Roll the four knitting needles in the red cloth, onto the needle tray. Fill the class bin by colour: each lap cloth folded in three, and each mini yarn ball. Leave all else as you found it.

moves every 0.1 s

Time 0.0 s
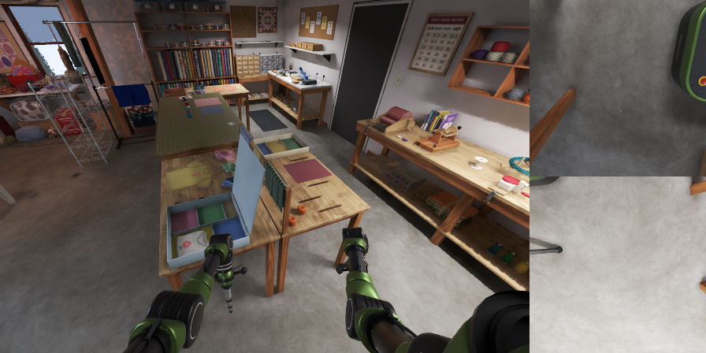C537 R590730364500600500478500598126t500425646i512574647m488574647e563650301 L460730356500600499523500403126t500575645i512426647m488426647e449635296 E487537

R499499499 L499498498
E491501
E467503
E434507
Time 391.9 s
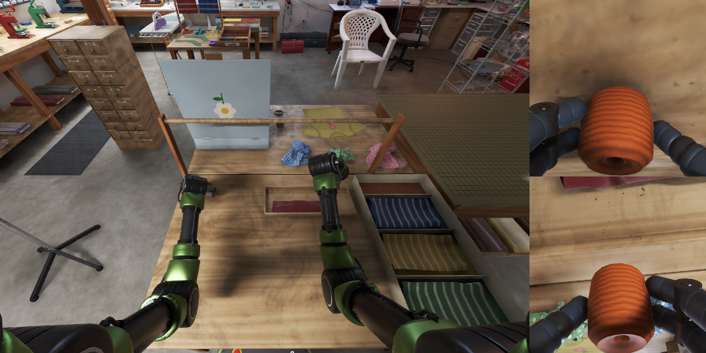C548 R562664394500585552400500500038t500473645i512528646m488528646e550651286 L433688397520585550407500537045t500531645i512470646m488469646e442654278 E500548

L505478497
L507475497
L510474496
L516475496
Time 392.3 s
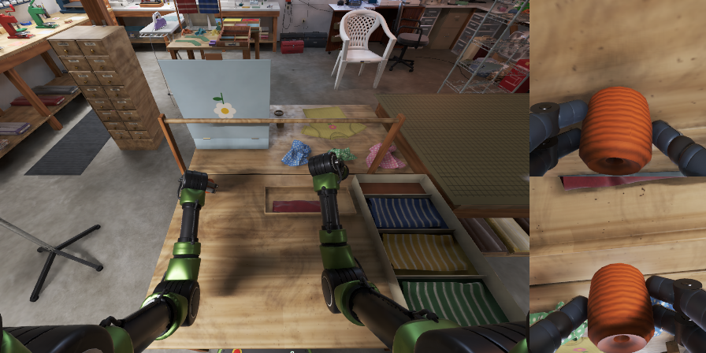C548 R562664394500585552400500500038t500473645i512528646m488528646e550651286 L435680397520585550407500537043t500530644i512471646m488469646e442654278 E500548

L524476496
L536479495t500492499i500507499m500508499
L547482495
L554485494
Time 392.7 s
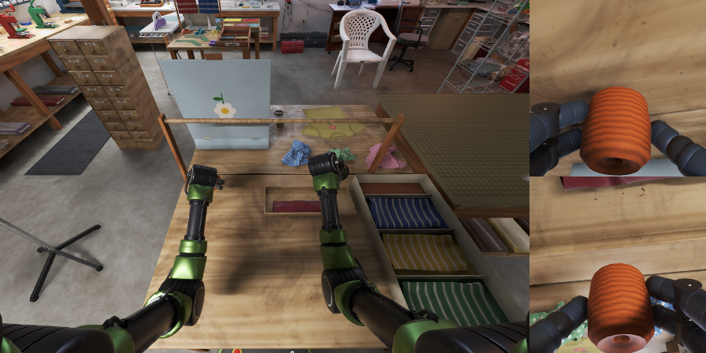C548 R562664394500585552400500500038t500473645i512528646m488528646e550651286 L445673396520585550407500537042t500530645i512471646m488470646e446653279 E500548

L557487494
L557487494
L557486494
L557486494
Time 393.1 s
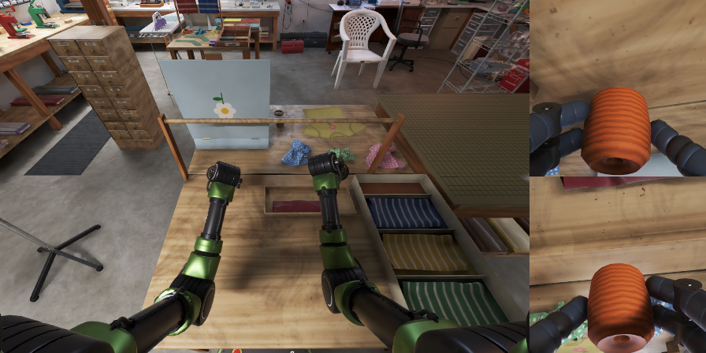C548 R561664394500585552400500500038t500473645i512528646m488528646e550651286 L464669394519585550407499537041t500529645i512472646m488470646e452652281 E500548

L556486494t500491498i500506499m500508498
L556487493
L555487493
L548489494
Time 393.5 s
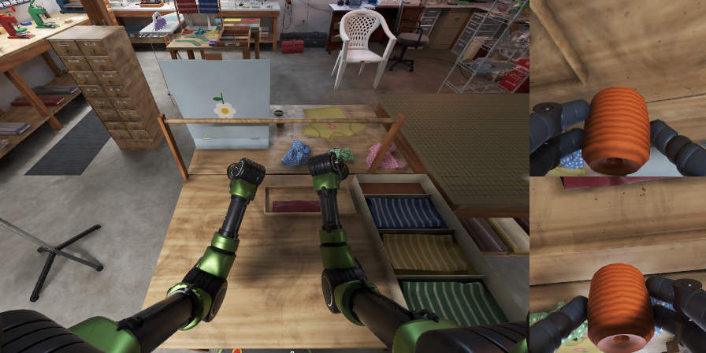C548 R561664394500585552400500500038t500473645i512528646m488528646e550651286 L483665392519585550407499537040t500529645i512472646m488471646e460650283 E500548

L538491496
L523494497
hold
hold
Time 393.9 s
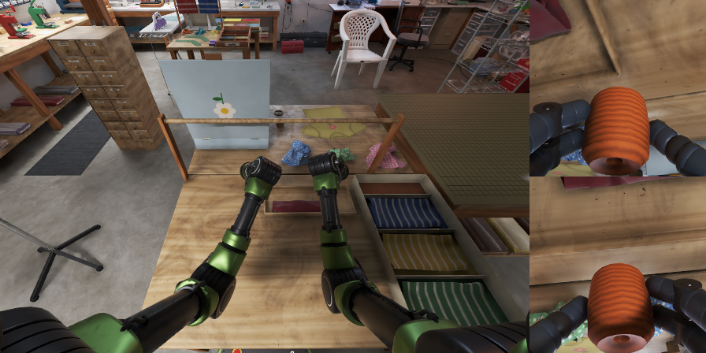C548 R561664394500585552400500500038t500473645i512528646m488528646e550651285 L493663391519585550407499537040t500528645i512472646m488471646e464648285 E500548

hold
hold
B500498500
B500491500
B500482500
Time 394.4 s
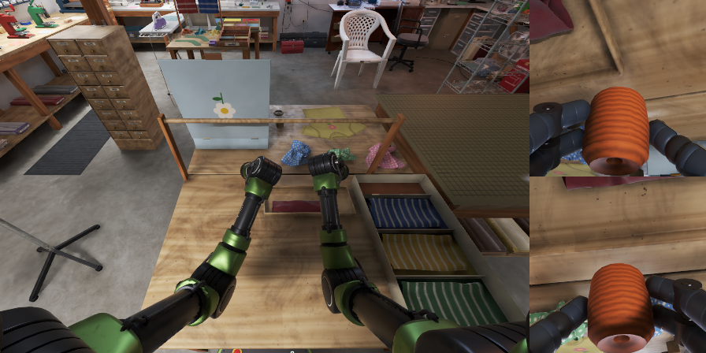C548 R562664394500585552400500500038t500473645i512528646m488528646e551651285 L494663391520585550407500537039t500528645i512473646m488471646e465648285 E500548

B500472500
B500463499
B500455499
B500449500
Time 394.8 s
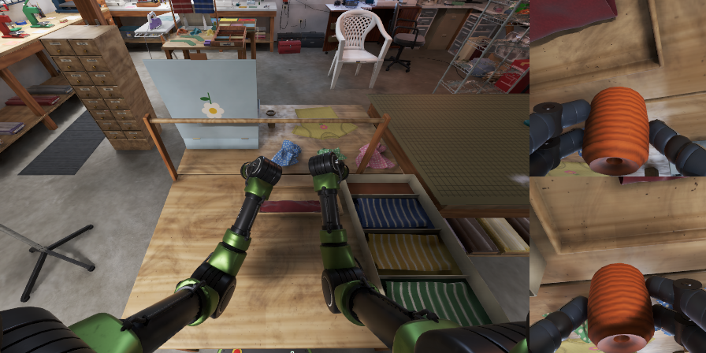C548 R562664394500585552400500500038t500473645i512528646m488528646e551651285 L494663391520585550407500537039t500528645i512473646m488471646e465648285 E500548

L501499499 B500443500
B500439499
B500436499
B500434499
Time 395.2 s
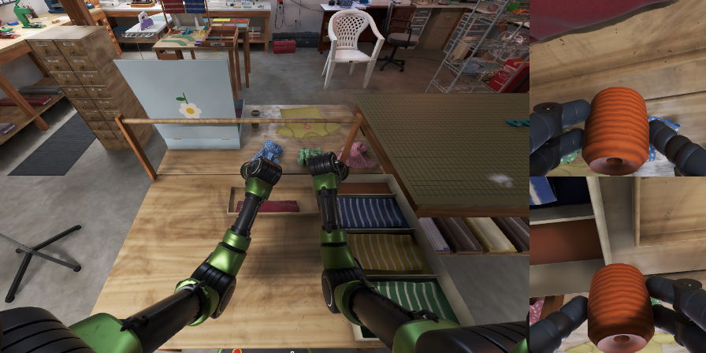C548 R562664394500585552400500500038t500473645i512528646m488528646e550651285 L494663391520585550407500537039t500528645i512473646m488471646e464648285 E500548

B500433500
B500435500
B500438499
B500442499
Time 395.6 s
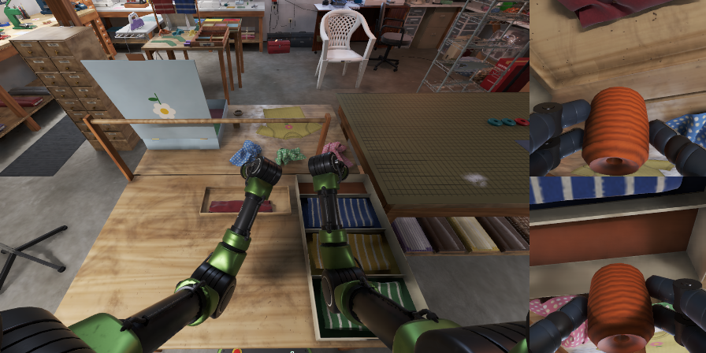C548 R561665394500585552400499500038t500473645i512528646m488528646e549651286 L493663391519585550407500537039t500528645i512473646m488471646e463648285 E500548

B500447499
B500453500
B500461500
B500470500
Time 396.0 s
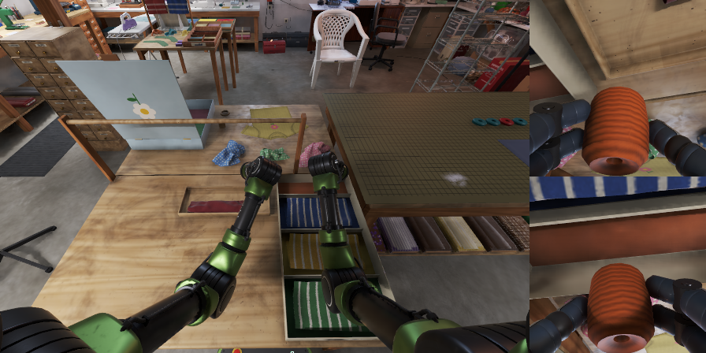C548 R561665394500585552400499500038t500473645i512528646m488528646e549651286 L493663391519585550407499537039t500528645i512473646m488471646e463648285 E500548

B500479499
B500488500
hold
hold
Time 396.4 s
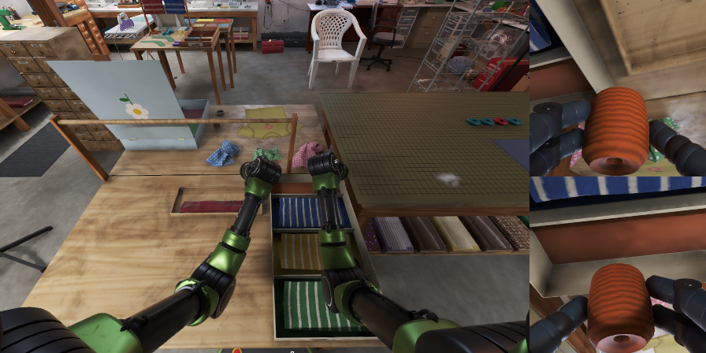C548 R561665394500585552400499500038t500473645i512528646m488528646e549651286 L493663391519585550407500537039t500528645i512473646m488471646e463648285 E500548

hold
hold
hold
hold
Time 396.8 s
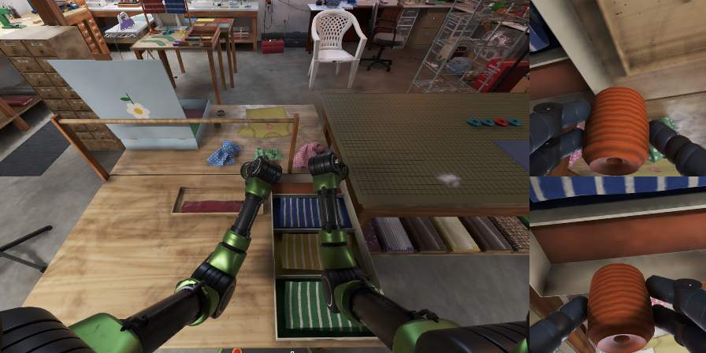C548 R561664394500585552400500500038t500473645i512528646m488528646e550651286 L493663391520585550407500537039t500528645i512473646m488471646e464648285 E500548

hold
hold
R499504503
R500510508
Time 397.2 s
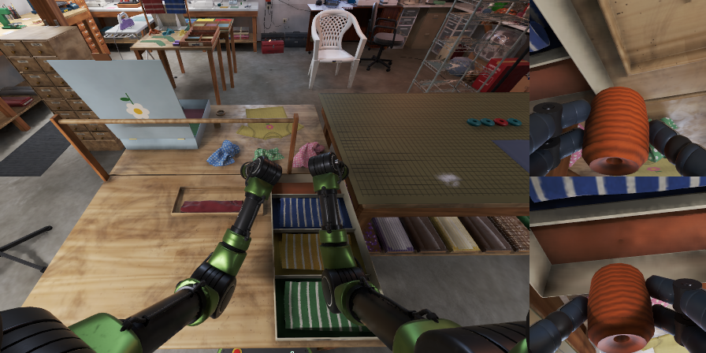C548 R561665395500585552400500500038t500473645i512528646m488528646e550651286 L493663391520585550407500537039t500528645i512473646m488471646e464648285 E500548

R501519515
R501526519
R501528517501499500500
R500527511
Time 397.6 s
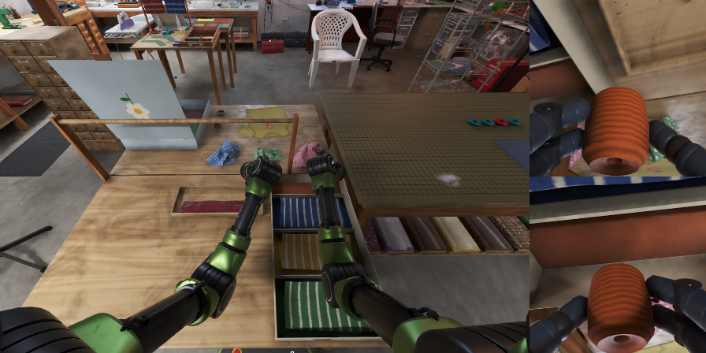C548 R562673400500585552400500500038t500473645i512528646m488528646e550649288 L493663391520585550407500537039t500528645i512473646m488471646e464648285 E500548

R500525505
R499525501
R499524500
R499524500
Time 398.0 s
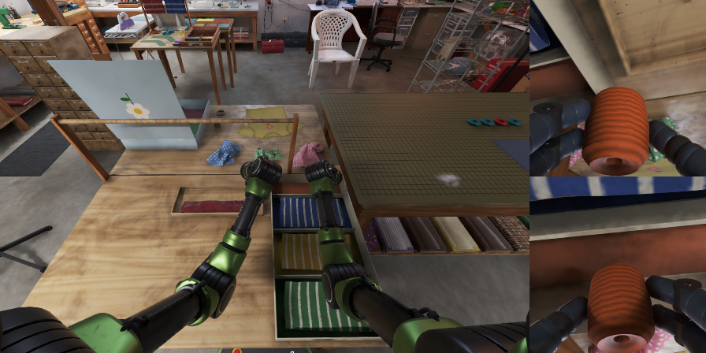C548 R562682402499585553400500499038t500473645i512528646m488528646e550650287 L493663391520585550407500537039t500528645i512473646m488471646e464648285 E500548

R500520500
R500515500
R500509499
hold
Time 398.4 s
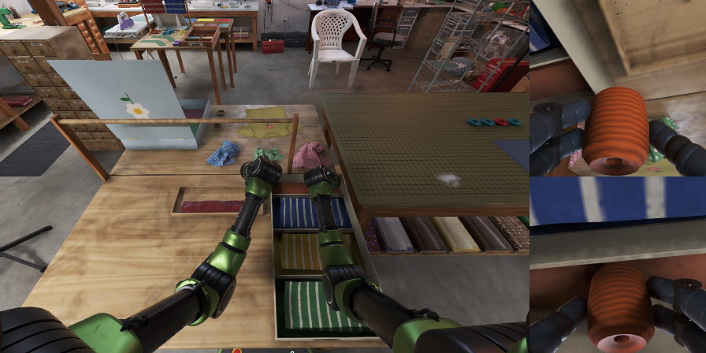C548 R562688402499585553400500499038t500473645i512528646m488528646e550650287 L493663391520585550407500537039t500528645i512473646m488471646e464648285 E500548

hold
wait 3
R499498500
R498498500
hold
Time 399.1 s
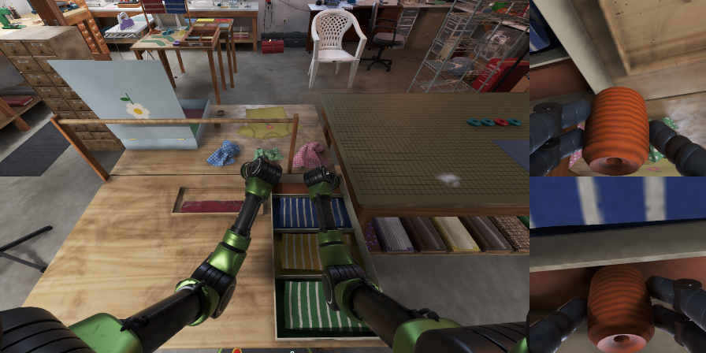C548 R562688402499585553400500499038t500473645i512528646m488528646e550650287 L493663391520585550407500537039t500528645i512473646m488471646e464648285 E500548

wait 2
Rt500506498i500496499m500495499
Rt500502500i500498500m500498500
Rt500499500i500501500m500501500
Rt500498500i500502500m500502500
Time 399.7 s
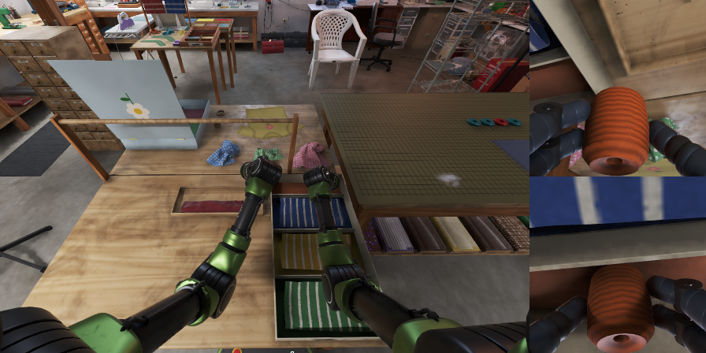C548 R561688403499585553400500499041t500471645i512529647m488530646e550650287 L493663391520585550407500537039t500528645i512473646m488471646e464648285 E500548

Rt500497500i500503500m500503500
Rt500496500i500504500m500504500
Rt500487500i500512500m500512500
Rt500484500i500514500m500515500
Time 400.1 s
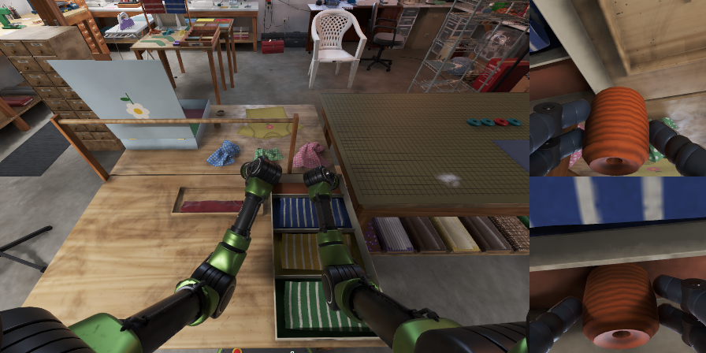C548 R562688403499585553400500499057t500463645i512536647m488537646e550650287 L493663391520585550407500537039t500528645i512473646m488471646e464648285 E500548

Ri500512500m500511500
hold
Rt500498500
hold
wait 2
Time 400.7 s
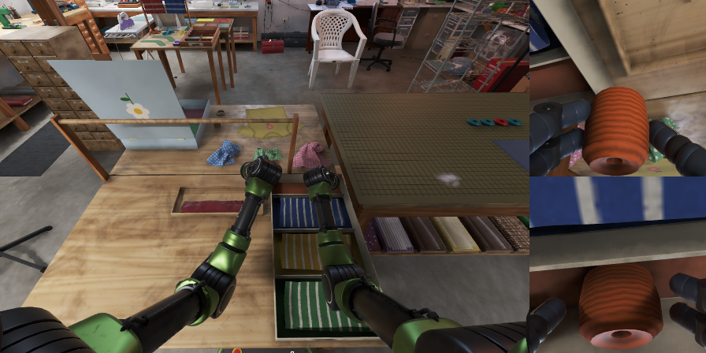C548 R562688403499585553400500499075t500453645i512545647m488545646e550650287 L493663391520585550407500537039t500528645i512473646m488471646e464648285 E500548

R500494496 L501499499
R500488492 L502499500
R500480488 L504499500
R499473485 L505499500
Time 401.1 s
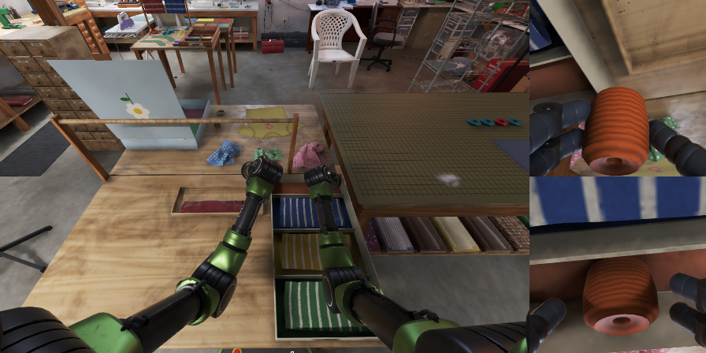C548 R562684400499585553400500499075t500453645i512545647m488545646e550651285 L494663392520585550407500537039t500528645i512473646m488471646e464648285 E500548

R499469483 L506499500
R500468482 L508499501
R506468480 L513500503
R512468479 L519501505500499500500
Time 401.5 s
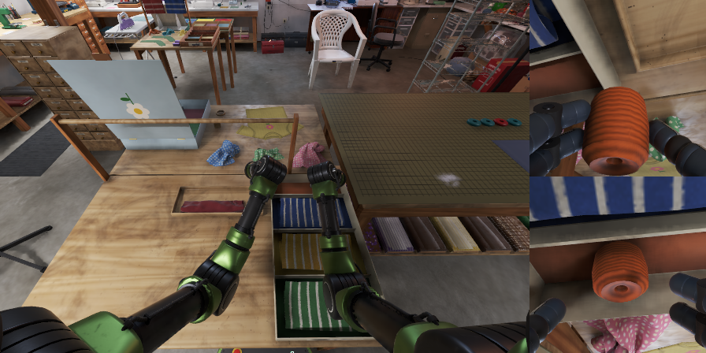C548 R563673394499585553400500499075t500453645i512545647m488545646e551652282 L498663393520585550407500537039t500528645i512473646m488471646e466647286 E500548

R520469476 L528501507
R526469475 L535502509
R530470474 L540502510
R532471474 L541503511
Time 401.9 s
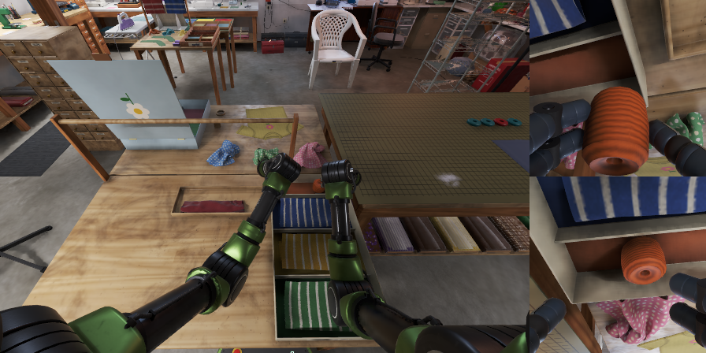C548 R571663386499585553400500499075t500453645i512545647m488545646e553654279 L509664396519585550407500536039t500528645i512473646m488471646e472642290 E500548

R532471473 L541503510
R531471474 L540505510
R527474475 L537509508
R524478477 L533513507
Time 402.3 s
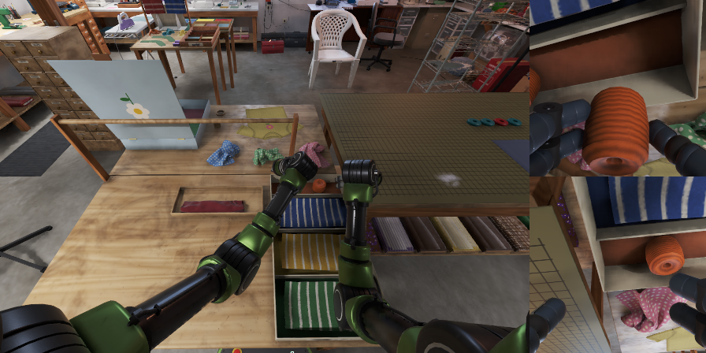C548 R581654378499585553400499499075t500453645i512545647m488545646e556655277 L523666400519585550407499536039t500528645i512473646m488471646e479635295 E500548

R521482478 L529518506
R518485480 L525521505
R514488483 L520524503
R510491486 L513524502
